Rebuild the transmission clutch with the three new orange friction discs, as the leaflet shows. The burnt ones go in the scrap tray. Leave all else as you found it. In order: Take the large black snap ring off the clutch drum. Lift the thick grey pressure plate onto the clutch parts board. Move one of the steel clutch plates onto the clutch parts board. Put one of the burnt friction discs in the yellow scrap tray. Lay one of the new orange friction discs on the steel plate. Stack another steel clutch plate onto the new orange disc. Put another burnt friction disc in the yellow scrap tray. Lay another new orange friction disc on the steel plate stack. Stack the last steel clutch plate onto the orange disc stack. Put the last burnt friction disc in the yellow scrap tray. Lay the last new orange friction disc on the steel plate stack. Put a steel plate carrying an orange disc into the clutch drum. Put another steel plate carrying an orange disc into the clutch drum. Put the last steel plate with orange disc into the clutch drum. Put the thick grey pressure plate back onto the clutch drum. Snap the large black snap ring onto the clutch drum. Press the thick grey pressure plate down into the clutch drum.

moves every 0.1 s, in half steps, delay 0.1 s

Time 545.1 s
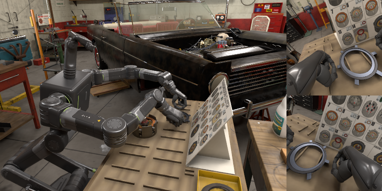C523 R540652499510595528595500468000t517542606i519552607m507544568r490541561l479540555e466615427 L552652542494595469402501520000t517458606i519450607m507457569r490459561l479459555e472610615

R503506505 L500504498
R500504502 L500502500
L498500500
hold
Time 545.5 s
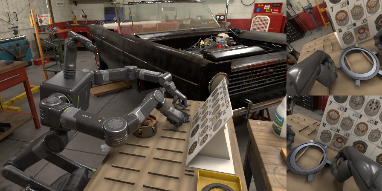C523 R541653500510595528595500468000t517542606i519552607m507544568r490541561l479540555e467616428 L552654542495595469402501519000t517458606i519450607m507457569r490459561l479459555e472611614

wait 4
R499498496 L497496495
hold
hold
hold
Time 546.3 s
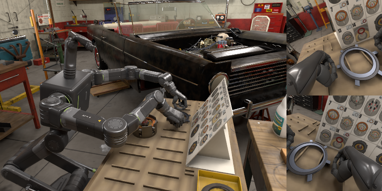C523 R541653500510595529595500468000t517542606i519552607m507544568r490541561l479540555e467616428 L552654542495595469402501519000t517458606i519450607m507457569r490459561l479459555e473611614

R496500499 L498500498
R496502501
R498504502 L497502497
R498504502 L497502497
R498504500 L497504497
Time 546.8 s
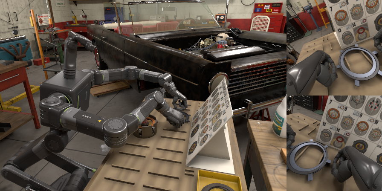C523 R541654500510595528595500468000t517542606i519552607m507544568r490541561l479540555e467617428 L552654541495595469402501519000t517458606i519450607m507457569r490459561l479459555e473611614

R498502502 L498504498
R500502502 L498504498
R500504502 L497502497
L497500497
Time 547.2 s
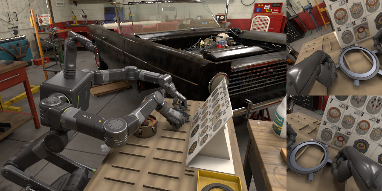C523 R541655500510595529595500468000t517542606i519552607m507544568r490541561l479540555e467617428 L552655541495595469402501519000t517458606i519450607m507457569r490459561l479459555e473612614

R498502502 L497500497
R500500502 L497498495
R499500504 L497498493
R499498504 L497498493
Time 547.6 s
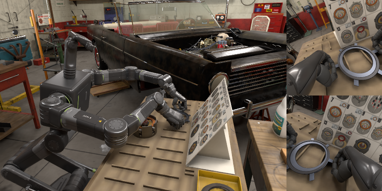C523 R541656501510595528595500468000t517542606i519552607m507544568r490541561l479540555e467618429 L552656541495595469402501519000t517458606i519450607m507457569r490459561l479459555e473612614

R499496504 L495498493
R499496504 L496498491
R499496506 L496498489
L494498488
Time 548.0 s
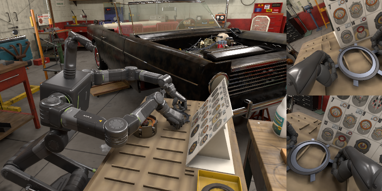C523 R541656502510595528595500468000t517542606i519552607m507544568r490541561l479540555e467618430 L552656541495595469402501519000t517458606i519450607m507457569r490459561l479459555e473612614

R498496508 L492498488
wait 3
L494496488
R498494508 L494494488
R496492507
R496490507 L494492488
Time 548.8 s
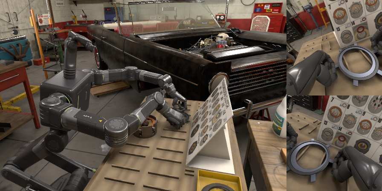C523 R542656501510595528594500467000t517542606i519552607m507544568r490541561l479540555e467618430 L552656540495595470402501519000t517458606i519450607m507457569r490459561l479459555e473612613

R496490507 L494490488
R498488508 L494488488
R498486508 L494488490
R496486507 L494486490
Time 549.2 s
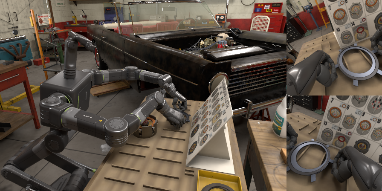C523 R542656501510595528594500467000t517542606i519552607m507544568r490541561l479540555e467617430 L552655540495595470402501519000t517458606i519450607m507457569r490459561l479459555e473612613

R496486507 L494486488
R496486507 L496486489
R498488508 L496488489
R498490508 L494488488
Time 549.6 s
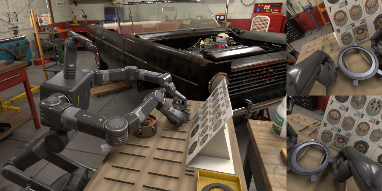C523 R542654501510595528594500467000t517542606i519552607m507544568r490541561l479540555e467616430 L552654540495595470402500519000t517458606i519450607m507457569r490459561l479459555e473611613

L494490488
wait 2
R496494509
R496492509 L494490490
R496488509 L494486490
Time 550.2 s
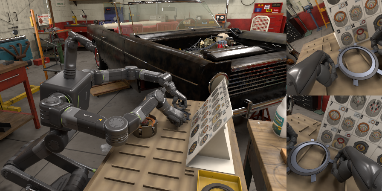C523 R542653501510595528594500467000t516542606i519552607m507544568r490541561l479540555e468616430 L552653540495595470402500519000t517458606i519450607m507457569r490459561l479459555e473611613

R496486507 L494482490
R492482506502500500500 L492480488
R488478506 L493476486
R488474506 L491472486500504498500
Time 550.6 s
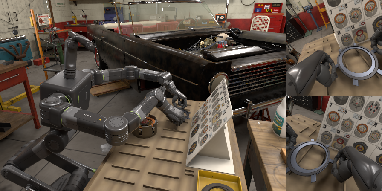C523 R541652501510595528594500467000t516542606i519552607m507544568r490541561l479540555e468615430 L551651540495595470402500519000t517458606i519450607m507457569r490459561l479459555e473610614

R489470502 L488470483e506484493
R488468499 L486470478
R484468496500500500500 L487468476
R484468496 L485468476
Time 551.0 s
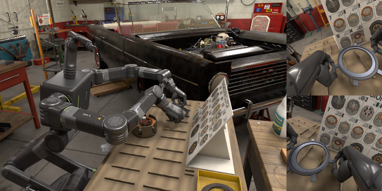C523 R539647500510595529594500466000t516542606i519552607m507544568r490541561l479540555e467613428 L550646539495595470402501520000t517458606i519449607m507457569r490459561l479459555e473608614

R484468496500500498500 L485468476500504500500
R483470492 L483468474
R482472490500500500500 L482470471
R481474485 L479474466
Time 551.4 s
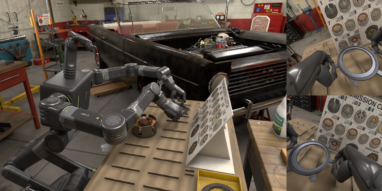C523 R537642497511595529594500465000t516542606i519552607m507544568r490541561l479540555e466611425 L548641536494595470402501521000t517458606i519450607m507457569r490459561l479459555e474606613

R481478483500500500500 L477478464500504500500
R480482479 L476480460
R477482476 L474480459
R475484476500500500500 L473480457
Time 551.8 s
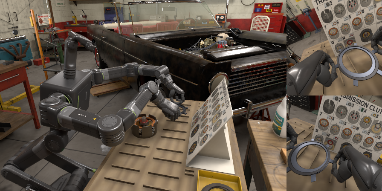C523 R533639492511595528593500464000t516542606i519553607m507544568r490541561l479540555e464609421 L545638531494595470402500522000t517458606i519449607m507457569r490459561l479459555e474604611

R475484476 L473480457498504500500e510486482
R475484476 L473482457
R475484476 L473484459
R472486477500500500500 L470484460
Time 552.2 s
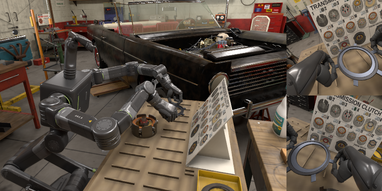C523 R529636486511595528593500463000t516542606i519553607m507544568r490541561l479540555e461608415 L540636524493595469403500523000t517458606i519449607m507457569r490459561l479459555e476602609

R470488479 L465486463
R467490482 L465490465
R465492482 L462494467
R465496484 L462496469
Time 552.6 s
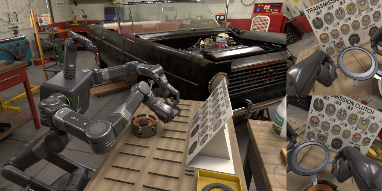C523 R523635480511595528593500463000t516542606i519553607m507544568r490541561l479540555e456608409 L535634519493595469403501523000t517458606i519449607m507457569r490459561l479459555e477601608

R464496486 L462496469
R464496486 L462494471
R465494484 L460494470
R465494484 L460494470
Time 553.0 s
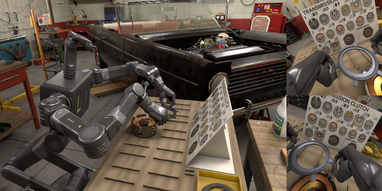C523 R516635476511595528593500463000t516542606i519553607m507544568r490541561l479540555e452608403 L528634514493595469403501523000t517458606i519449607m507457569r490459561l479459555e477601607

R466494486 L462494471
R465494490 L461494475e505488489
R464494494 L459494480
R463494500 L458494484
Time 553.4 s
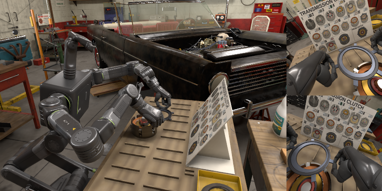C523 R510635472511595528593500463000t516542606i519553607m507544568r490541561l479540555e447608398 L521634510493595469403501523000t517458606i519449607m507457569r490459561l479459555e478600605

R462496504 L458494486
R462496506 L459494491
R461494510 L459494493
R462494512 L458496495
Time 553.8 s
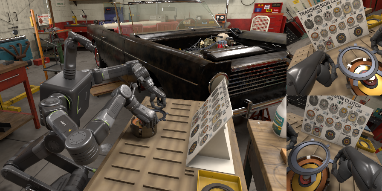C523 R502635471511595528593500463000t516542606i519553607m507544568r490541561l479540555e443608395 L514634509493595469403501523000t517458606i519449607m507457569r490459561l479459555e477599606

R462494512 L458496495
R462494512 L459496493
R463496510 L461496493
R467498511 L464498494
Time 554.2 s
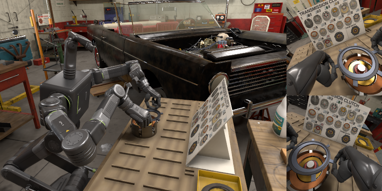C523 R495634471511595528593500463000t516542606i519553607m507544568r490541561l479540555e441608394 L507634509493595469403501523000t516458606i519449607m507457569r490459561l479459555e477599607

R473500510 L469500493
R479504510 L475504494
R486508509 L481506494
R491510510 L485510493
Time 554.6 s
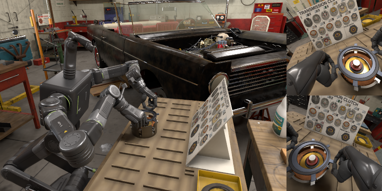C523 R490636471511595528593500463000t516542606i519553607m507544568r490541561l479540555e440608393 L503635509493595469403501523000t516458606i519449607m507457569r490459561l479459555e476600608

R498510510 L492510492
R500510508 L492508492e504498493
R500508508 L492506492
hold
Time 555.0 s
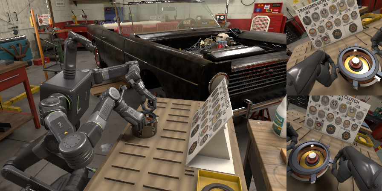C523 R490638471511595528593500463000t516542606i519553607m507544568r490541561l479540555e439609392 L502638509493595469403500523000t516458606i519449607m507457569r490459561l479459555e476601608

R498500510 L494498492
hold
hold
L494496492
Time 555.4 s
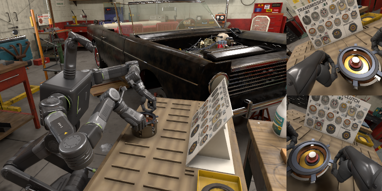C523 R490639471511595528593500463000t516542606i519553607m507544568r490541561l479540555e439610392 L502639509493595469403500523000t516458606i519449607m507457569r490459561l479459555e476601608

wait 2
L491496494
R498498510 L489498493
R498500510500496498500 L489500493
L491500494500500498500
R496500507
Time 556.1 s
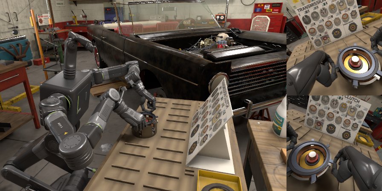C523 R490639471511595528593500463000t516542606i519553607m507544568r490541561l479540555e439610392 L501639510493595469403500523000t516458606i519449607m507457569r490459561l479459555e476601609

R496500507500496500500 L491498494
R498500508 L491500494500500500500
R498500508
hold
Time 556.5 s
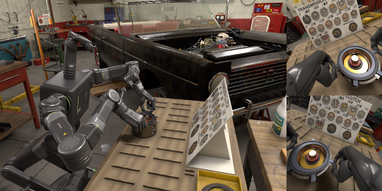C523 R489640471511595529593500464000t516542606i519553607m507544568r490541561l479540555e438611392 L501640510494595470402501522000t516458606i519449607m507457569r490459561l479459555e476601609

hold
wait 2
R500496508 L495498495
R500498508 L495500495
R500502510 L495502497
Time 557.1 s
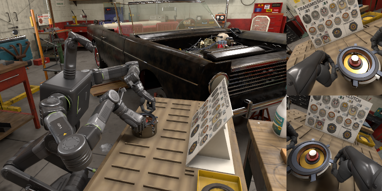C523 R489641471511595529593500464000t516542606i519553607m507544568r490541561l479540555e438611392 L501640510494595470402501522000t516458606i519449607m507457569r490459561l479459555e476602608

R500504510 L493502494
R498504508 L493502494
R498502508 L494502492
R498502508 L495502493
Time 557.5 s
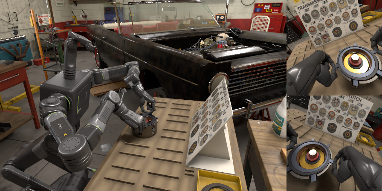C523 R490642471511595528593500464000t516542606i519553607m507544568r490541561l479540555e438612392 L501641510494595470402501522000t516458606i519449607m507457569r490459561l479459555e476602609

R498502508 L495502493
R498502508 L495502495
R498502508 L493504494
R498504508 L493504494
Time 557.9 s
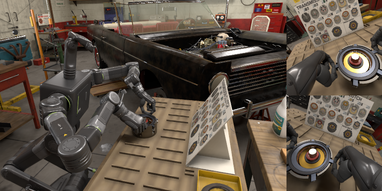C523 R489643471511595528593500464000t517542606i519553607m507544568r490541561l479540555e438612391 L501642510494595470402501522000t516458606i519449607m507457569r490459561l479459555e476603609

R498504508
R498502508 L495500493
hold
hold
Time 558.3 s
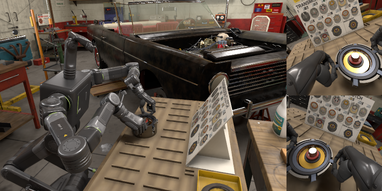C523 R490644471511595528594500465000t517542606i519553607m507544568r490541561l479540555e438613391 L501644510494595470402501522000t516458606i519449607m507457569r490459561l479459555e476604609

hold
R499498506 L493496494
hold
L495498497
R497498503 L497498497
R496498501 L496498499
R496498499 L498498502
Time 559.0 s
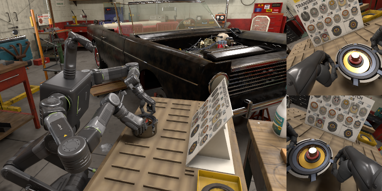C523 R489645471511595529594500465000t517542606i519553607m507544568r490541561l479540555e437613391 L501644510494595470402501522000t517458606i519449607m507457569r490459561l479459555e476604609

R495498497 L497498503
R495498495 L499498506
R495498493 L500496508
R497496495
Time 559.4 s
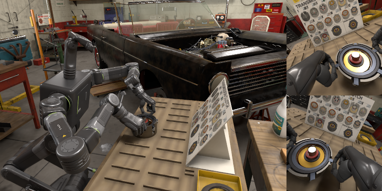C523 R489645471511595529594500465000t517542606i519552607m507544568r490541561l479540555e436613391 L501644510494595469403501522000t517458606i519450607m507457569r490459561l479459555e476604610

R498496498 L501496504
hold
L500498502
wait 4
R498498502 L499498504
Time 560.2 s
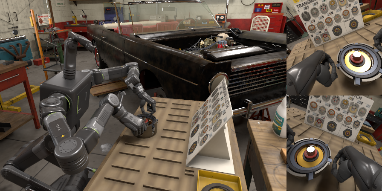C523 R489644470511595529594500465000t517542606i519552607m507544568r490541561l479540555e435613390 L501644511494595470402501522000t517458606i519450607m507457569r490459561l479459555e475604610

hold
R497498503
hold
R500498502
